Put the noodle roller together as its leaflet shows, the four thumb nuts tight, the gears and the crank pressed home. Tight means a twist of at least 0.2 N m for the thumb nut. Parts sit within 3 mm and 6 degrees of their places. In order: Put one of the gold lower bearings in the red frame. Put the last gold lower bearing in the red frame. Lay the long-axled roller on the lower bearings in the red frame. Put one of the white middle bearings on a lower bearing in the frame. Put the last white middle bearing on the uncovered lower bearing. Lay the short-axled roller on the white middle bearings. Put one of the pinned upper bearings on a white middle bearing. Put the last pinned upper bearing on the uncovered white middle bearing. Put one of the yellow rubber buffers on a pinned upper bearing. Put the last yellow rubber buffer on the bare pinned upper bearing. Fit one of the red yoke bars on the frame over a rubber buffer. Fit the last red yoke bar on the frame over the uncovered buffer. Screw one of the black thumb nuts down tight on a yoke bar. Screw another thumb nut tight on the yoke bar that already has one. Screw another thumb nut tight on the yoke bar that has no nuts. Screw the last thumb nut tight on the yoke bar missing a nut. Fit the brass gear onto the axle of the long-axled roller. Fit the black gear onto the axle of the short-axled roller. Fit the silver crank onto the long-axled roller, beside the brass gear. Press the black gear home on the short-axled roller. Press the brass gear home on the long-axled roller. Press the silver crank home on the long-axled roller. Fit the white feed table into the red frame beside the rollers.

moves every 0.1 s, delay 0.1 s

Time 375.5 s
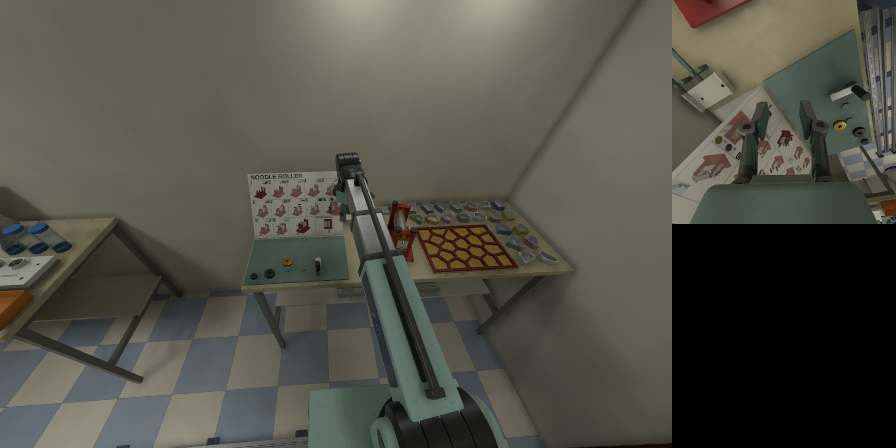C544 R507653417501600501465502406040e512601393

R440512471499474500500
R440512473499474500500
R439511473500474501500
R439512473500473501500
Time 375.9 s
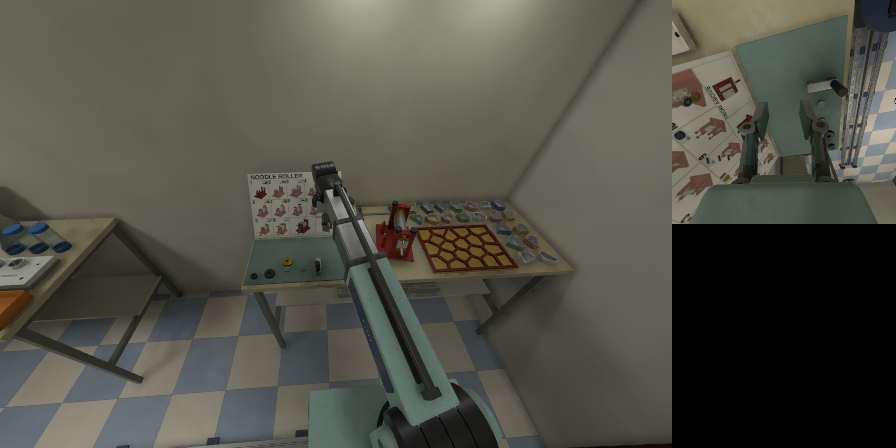C544 R489657408501600501493501400040e496604385

R440512473500473501500
R442513473500473500500
R444515474500474500500
R445517474500474500500
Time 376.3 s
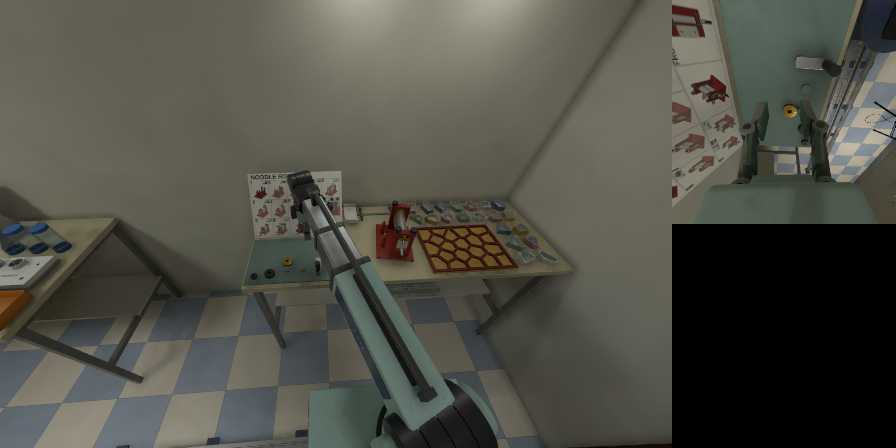C544 R470661399500600502521502402040e481607377

R445518474499474501500
R445518474499474501500
R445518474499473501500
R446518474500473500500
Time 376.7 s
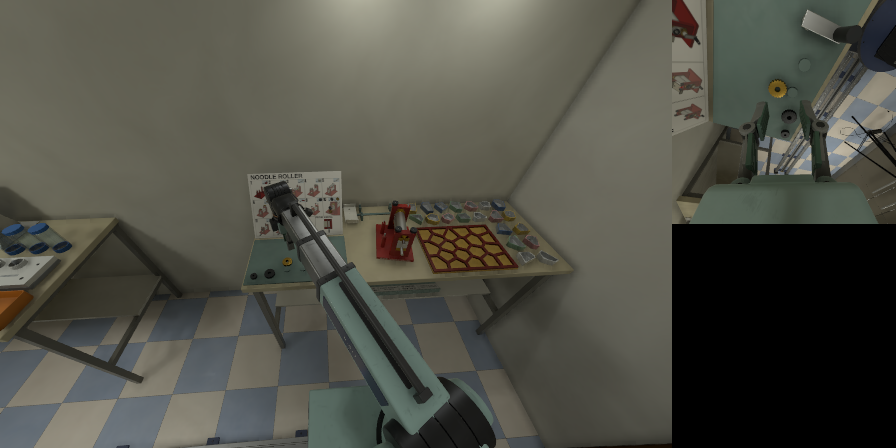C544 R453666391500600501548501412040e466612371

R446518474500473500500
R446519475500474500500
R447521476500474501500
R451523478500474501500
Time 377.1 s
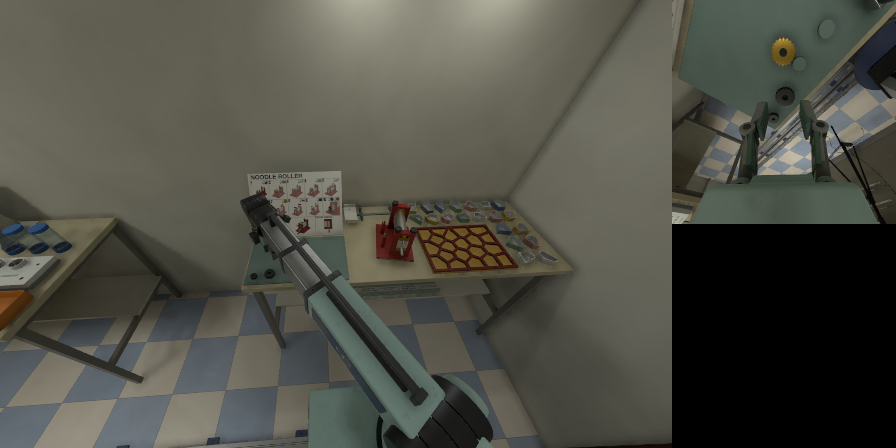C544 R436672383500600501571501430040e451617364

R456527480500474501500
R463530483500476500500
R475529489500483500500
R487525494
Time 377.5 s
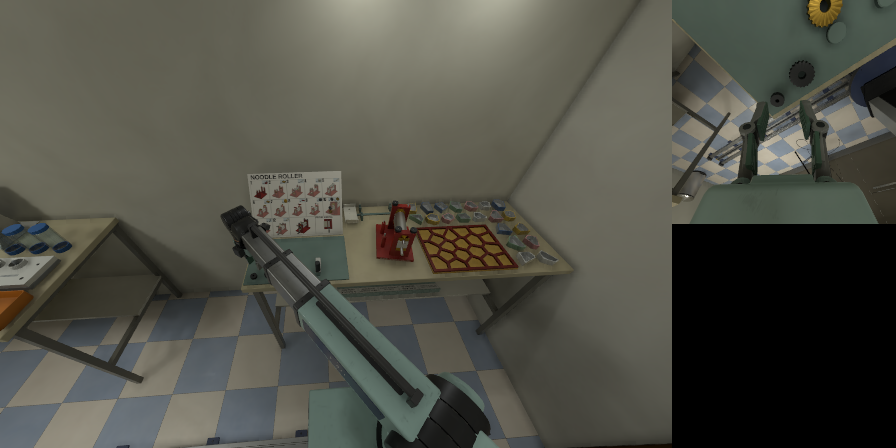C544 R422680377499600501588501452040e439623359

R495519498
R499514500
hold
hold
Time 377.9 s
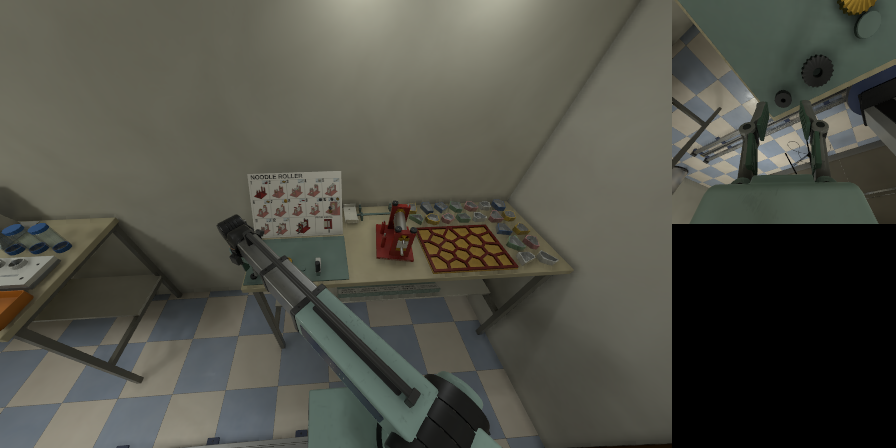C544 R418687375499600501591501459040e436629358

R500501500
hold
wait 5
R499503499
R498506498
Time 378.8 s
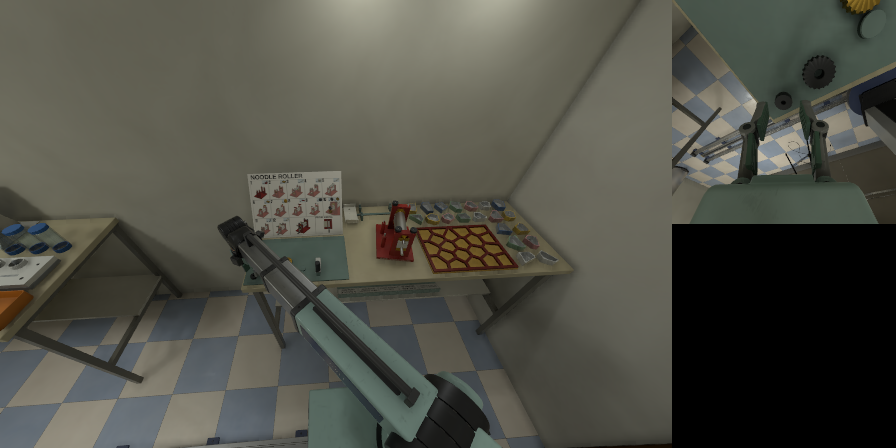C544 R418688375499600501591501459040e436630358

R498510498
R498513498
R499515498
R499516499
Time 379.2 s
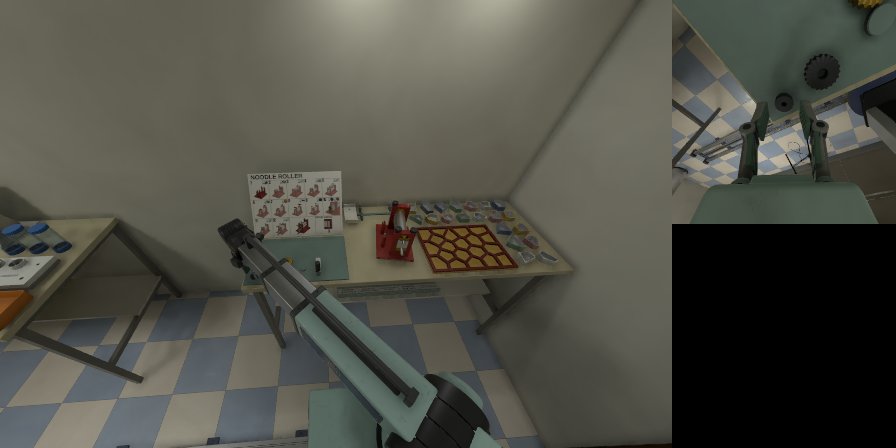C544 R418691375499600501591501459040e435632357

R499514499
R499511499
hold
hold
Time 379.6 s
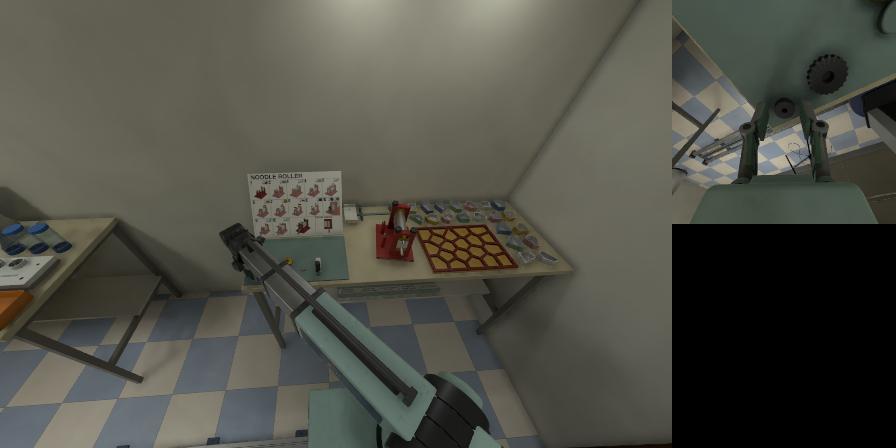C544 R418695374499600501591501459040e435636357

hold
hold
R500501500500500500473
hold
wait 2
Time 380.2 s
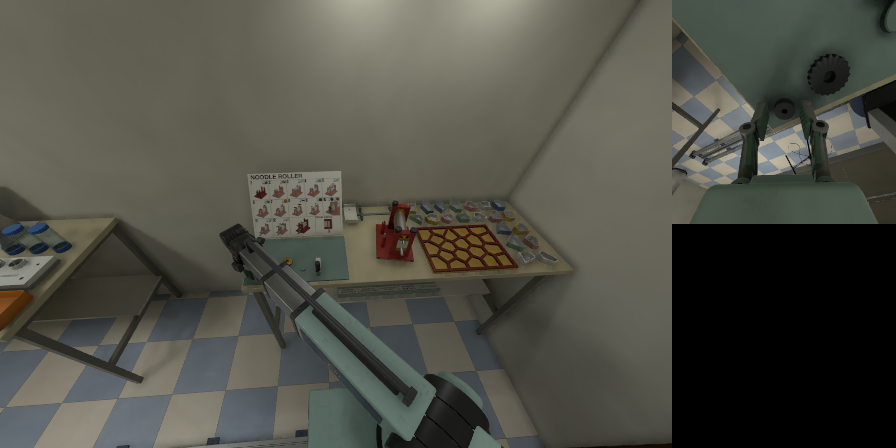C544 R418696374499600501591501459029e435637357

hold
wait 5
R500493500
R500486500
R500474500
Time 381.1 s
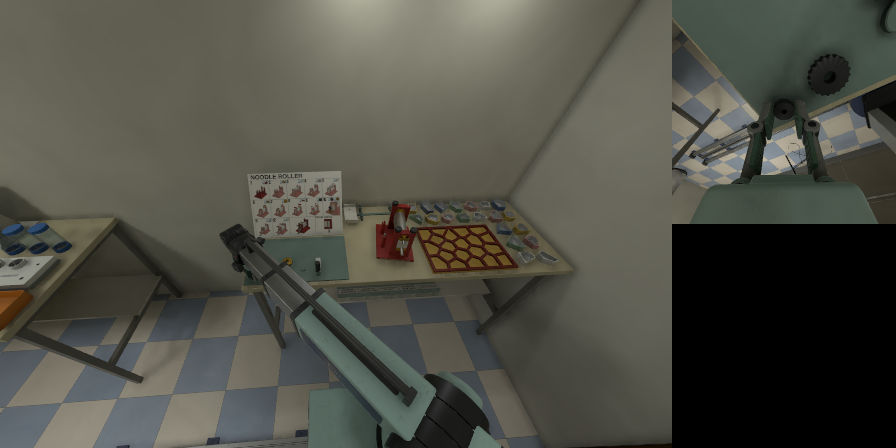C544 R418695374499600501591501459026e435636357

R502464501
R508455505
R517449509
R526447515
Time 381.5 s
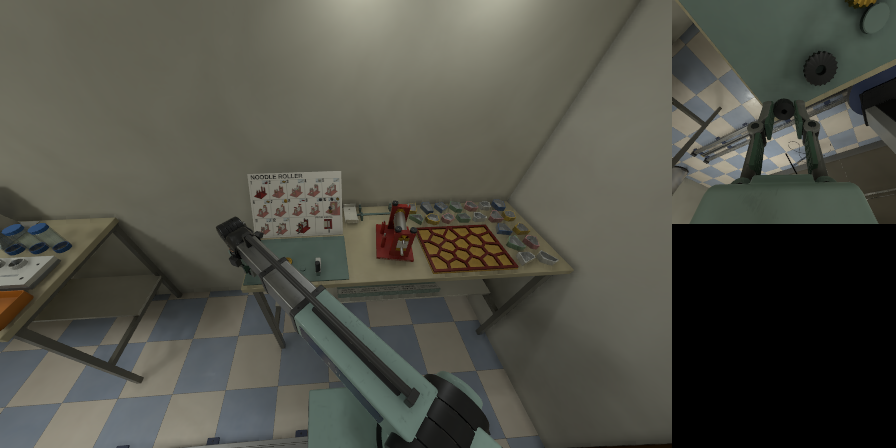C544 R418686374499600501591501459026e436628357

R532447519
R536448521
R539451522
R542457522
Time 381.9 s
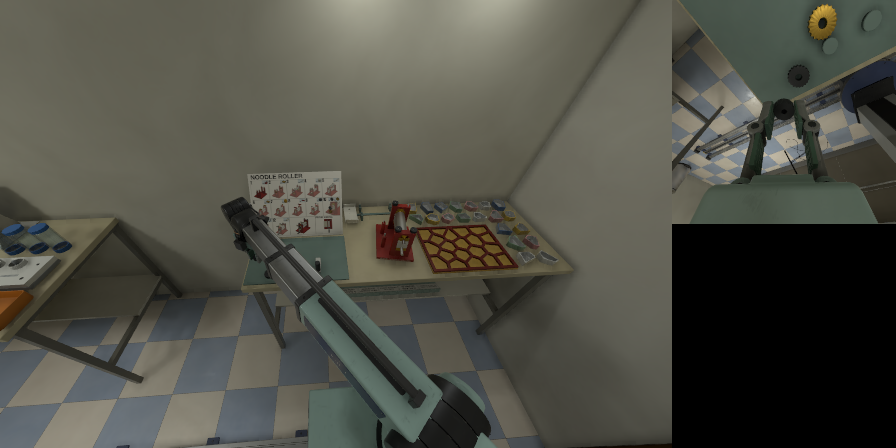C544 R427669380499600501591502459026e443614361

R546465523500499500500
R551476525
R556484525
R558489526
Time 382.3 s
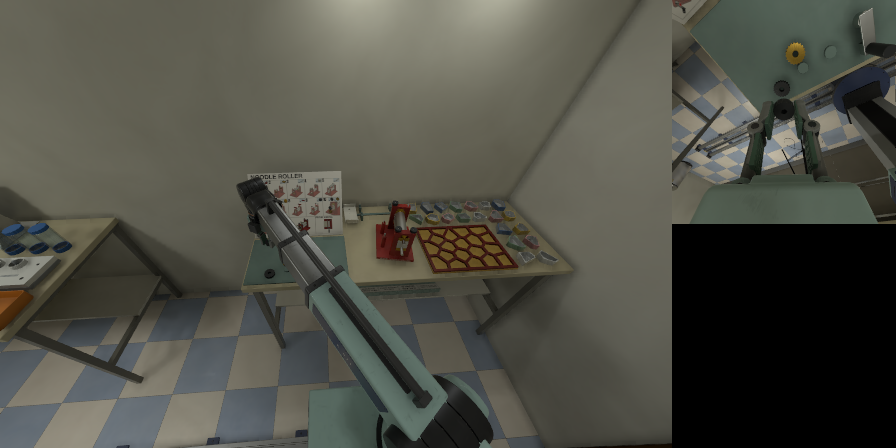C544 R441657387499600501592502460026e455604367

R559491526
R559491526500500499500
R560491526
R560491526
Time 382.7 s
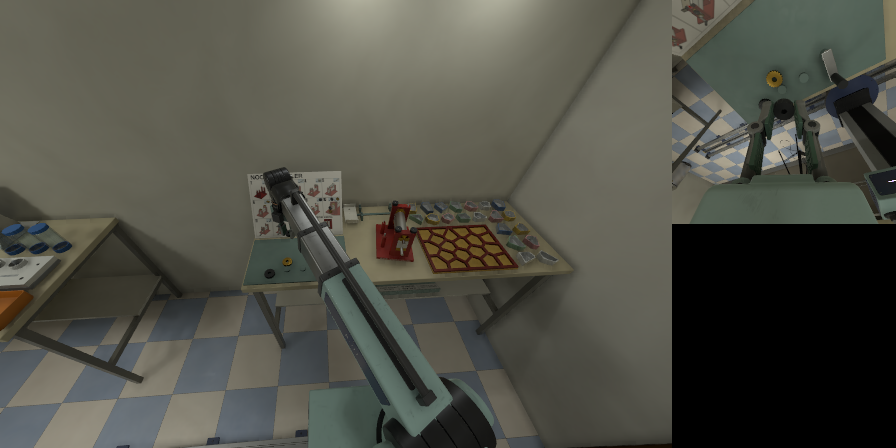C544 R461653396499600501592502460026e475601376

R560491525
R561491525
R561491525
R562491525
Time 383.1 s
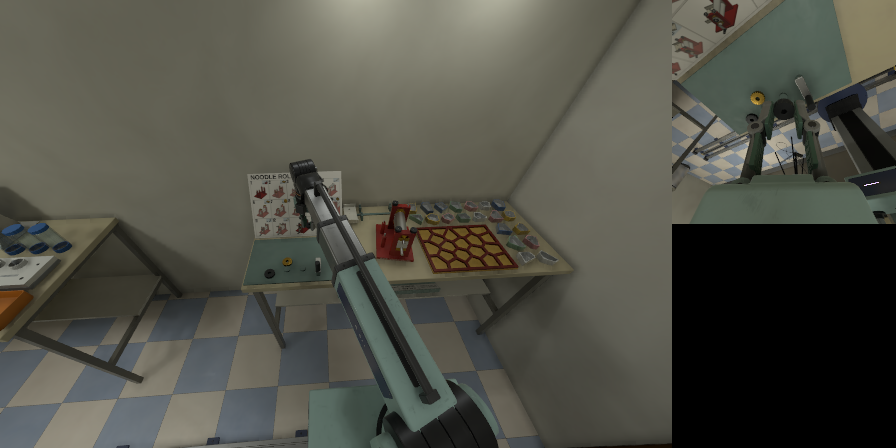C544 R477651403499600501592501460026e487599381

R562491525
R561491526
R561491526
R562492525
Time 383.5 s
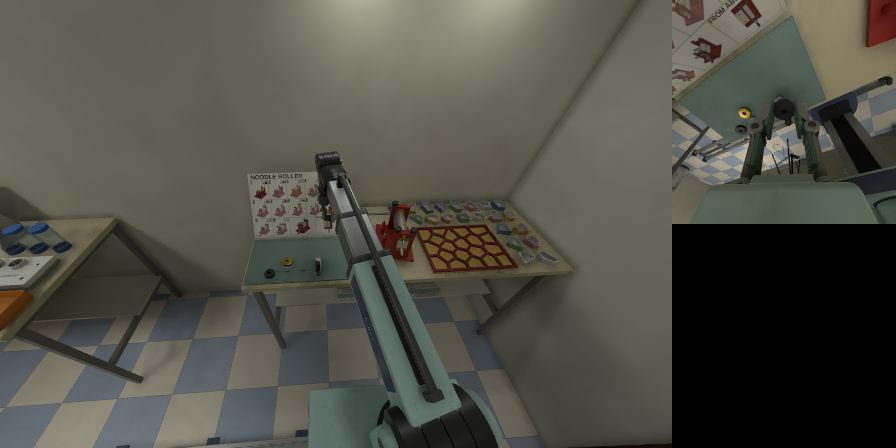C544 R499648412499600501592501460026e507596390

R562494523
R563496521
R562497521
R562498521500499500500
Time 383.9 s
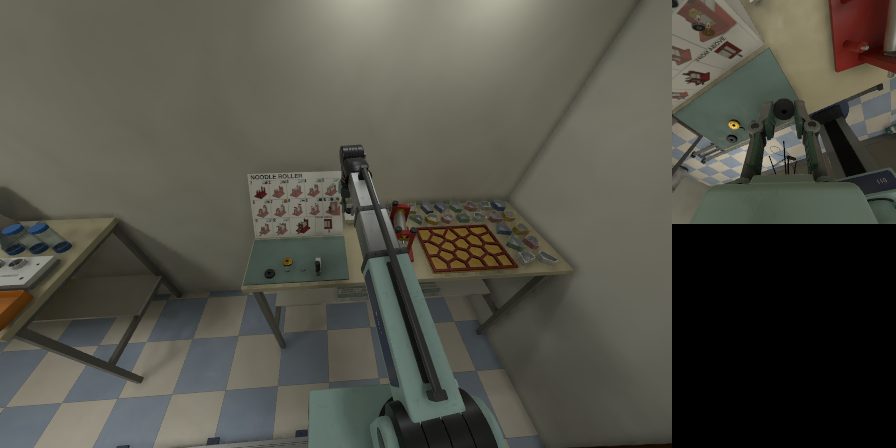C544 R516646419499600501592501460026e519594395

R562499521
R562500520
R562501520
R562501520
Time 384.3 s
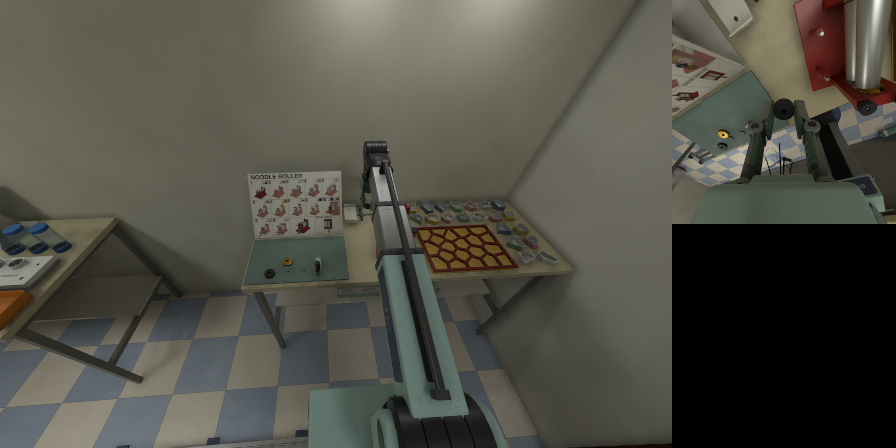C544 R537646426498600501592502461026e540594403

R563501521
R563501521
R564501521
R564501520
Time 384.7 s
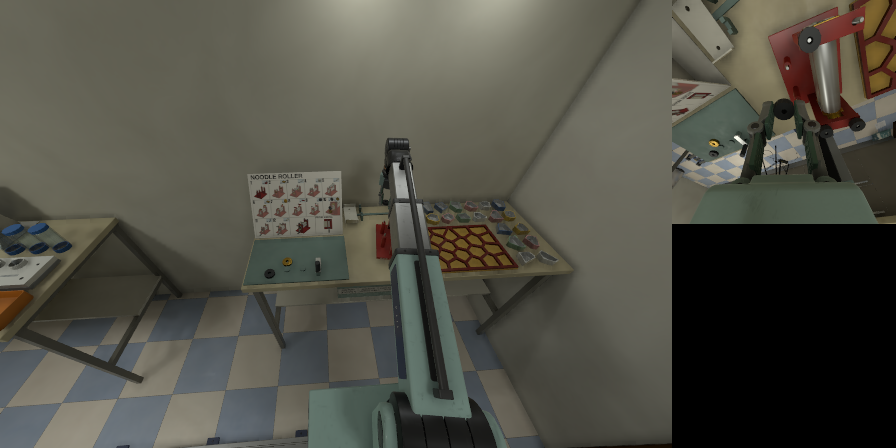C544 R554646432498600501592502461026e553594408

R562501520
R553502518
R541504516
R527506513
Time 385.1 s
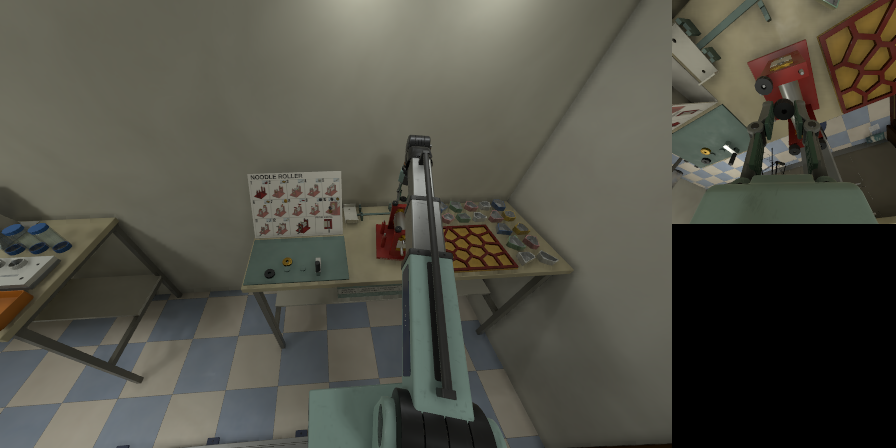C544 R573646438498600501592502461026e569594414

R517507509
R509509506
R505510503
R502510501
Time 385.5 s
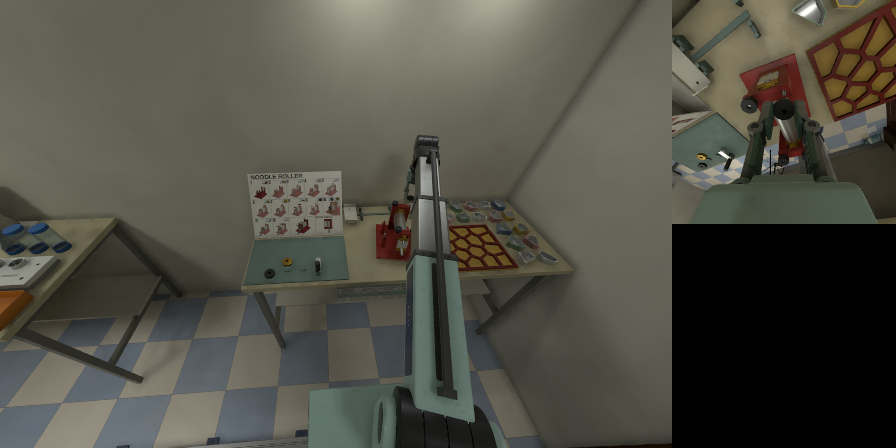C544 R581648442499600501592502461026e576596418

R500509501
hold
R499503500
hold
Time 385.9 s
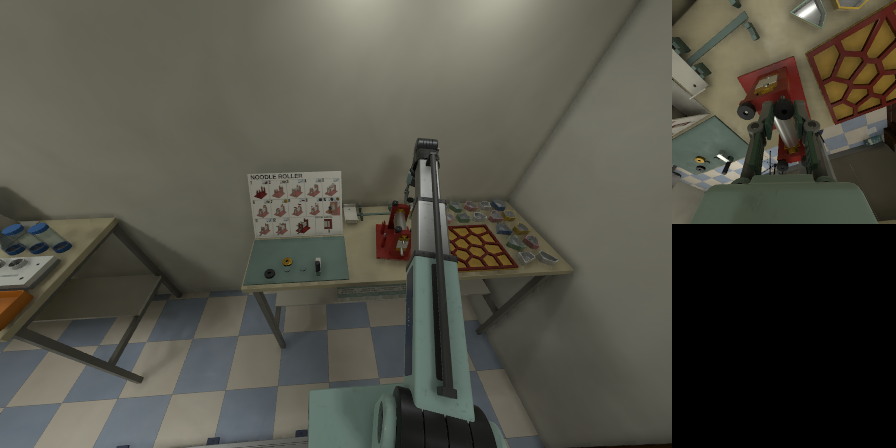C544 R581651442499600501592501461026e576598418

hold
R500500500
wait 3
R500501500
R499501500
R499502501
R499502501
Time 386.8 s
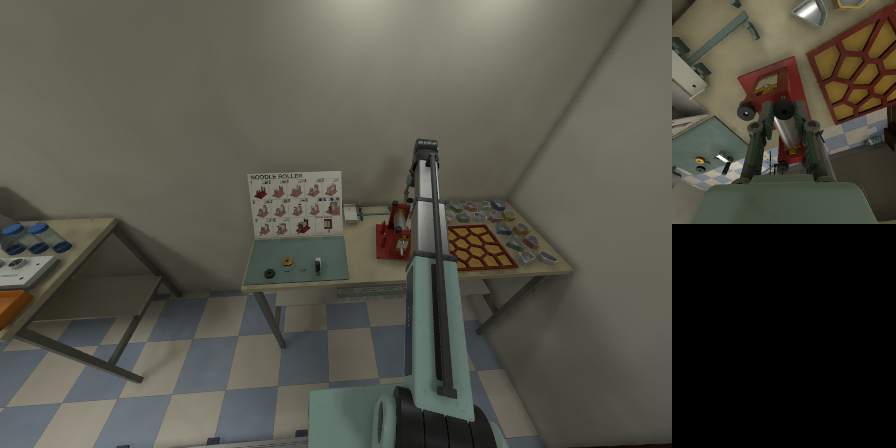C544 R581652442499600501592501461026e576599418

R499503501
hold
R499503500
R500502500
